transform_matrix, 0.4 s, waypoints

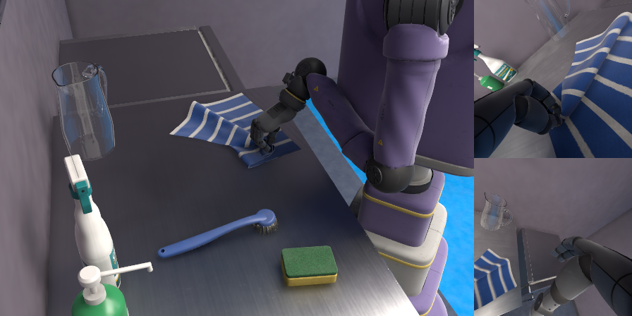R 409 60 421, 0 0 -100, 100 0 0, 83, tips 17 -11 104, 26 92 107, 7 92 107. L 312 242 25, 0 0 -100, -55 -83 0, 0, tips 17 -33 106, 26 -44 107, 7 -44 107. Camera -98 1112 743, 38 -68 -62, -87 -49 0
right matrix: 0.000 1.000 0.003 0.409 1.000 0.000 0.000 0.060 0.000 0.003 -1.000 0.421; gripper: 0.083; thumb: 0.017 -0.011 0.104; index: 0.026 0.092 0.107; middle: 0.007 0.092 0.107
left matrix: 0.833 -0.553 -0.001 0.312 -0.553 -0.833 -0.002 0.242 0.000 0.002 -1.000 0.025; gripper: 0.000; thumb: 0.017 -0.033 0.106; index: 0.026 -0.044 0.107; middle: 0.007 -0.044 0.107

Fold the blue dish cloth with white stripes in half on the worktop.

left matrix: 0.833 -0.554 -0.001 0.313 -0.554 -0.833 -0.003 0.243 0.001 0.003 -1.000 0.025; thumb: 0.022 -0.068 0.085; index: 0.026 -0.021 0.091; middle: 0.007 -0.030 0.099
